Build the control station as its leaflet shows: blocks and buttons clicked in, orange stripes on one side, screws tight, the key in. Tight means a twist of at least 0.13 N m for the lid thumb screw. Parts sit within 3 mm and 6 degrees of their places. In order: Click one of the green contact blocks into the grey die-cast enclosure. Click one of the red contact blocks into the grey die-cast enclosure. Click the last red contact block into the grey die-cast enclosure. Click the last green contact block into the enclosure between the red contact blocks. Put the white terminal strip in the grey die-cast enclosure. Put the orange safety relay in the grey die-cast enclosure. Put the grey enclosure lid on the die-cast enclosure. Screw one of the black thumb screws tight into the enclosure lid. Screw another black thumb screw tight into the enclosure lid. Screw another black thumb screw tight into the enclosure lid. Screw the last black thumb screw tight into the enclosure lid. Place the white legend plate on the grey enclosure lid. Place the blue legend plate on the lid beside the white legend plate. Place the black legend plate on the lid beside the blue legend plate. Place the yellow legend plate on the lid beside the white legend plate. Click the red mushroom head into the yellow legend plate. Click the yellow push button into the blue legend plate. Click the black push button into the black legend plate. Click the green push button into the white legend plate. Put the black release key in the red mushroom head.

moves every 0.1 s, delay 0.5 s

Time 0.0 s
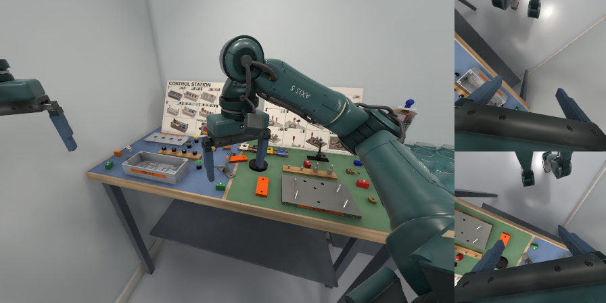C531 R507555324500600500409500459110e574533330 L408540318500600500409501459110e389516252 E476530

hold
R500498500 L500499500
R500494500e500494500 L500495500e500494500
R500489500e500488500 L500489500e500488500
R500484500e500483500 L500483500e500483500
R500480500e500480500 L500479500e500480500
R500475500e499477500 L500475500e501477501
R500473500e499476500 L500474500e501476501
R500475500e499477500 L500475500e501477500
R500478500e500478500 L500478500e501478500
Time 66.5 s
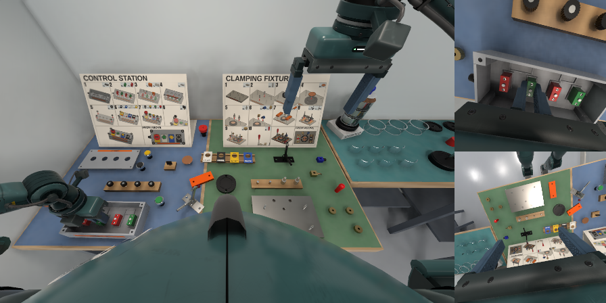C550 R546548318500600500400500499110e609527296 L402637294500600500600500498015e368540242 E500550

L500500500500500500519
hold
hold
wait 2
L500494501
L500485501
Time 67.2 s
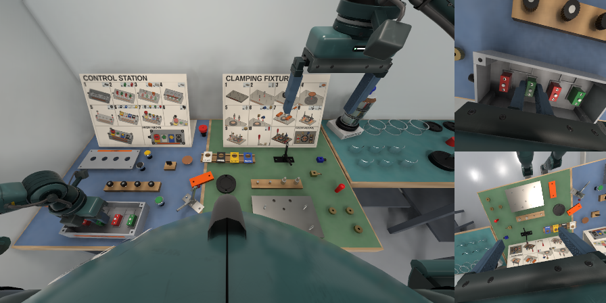C550 R546548318500600500400500499110e609527296 L402637293500600500600500498025e368540241 E500550

L500475501
L499470500500501501500
L499478500
L500491500
hold
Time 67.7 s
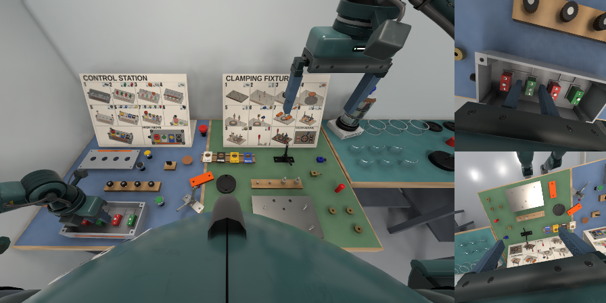C550 R546548318500600500400500499110e609527296 L402635294500600500600500498034e368539241 E500550

hold
L483492509499503500528
L465485518498507500500
L453487524498510500500
L449494528498513500500
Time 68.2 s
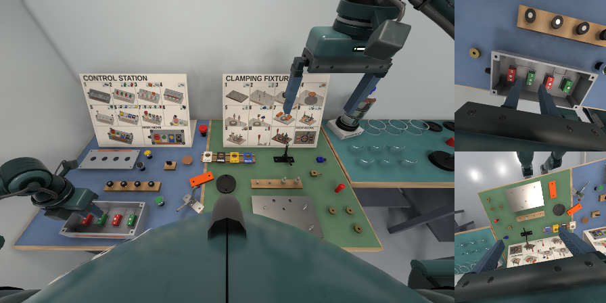C550 R546548318500600500400500499110e609527296 L402625294499600500600501497034e367536237 E500550

L448499528497513500500
L449500527497513501500
L452500525498512501500
L457501524499511501500
L462504520499509502500
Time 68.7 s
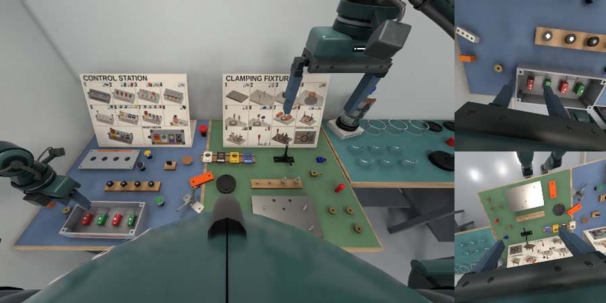C550 R546548318500600500400500499110e609527296 L386620302499600498599501485061e367535236 E500550

L467507517499507502500
L476512512499505501500
L486516508499504501500
L494517504
L498514502
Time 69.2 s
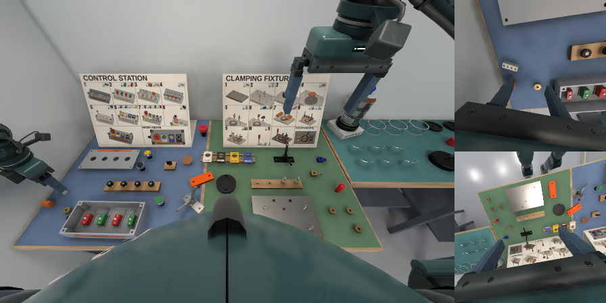C550 R546548318500600500400500499110e609527296 L360620315498600494593500464062e368541247 E500550

L499508500
hold
hold
hold
hold
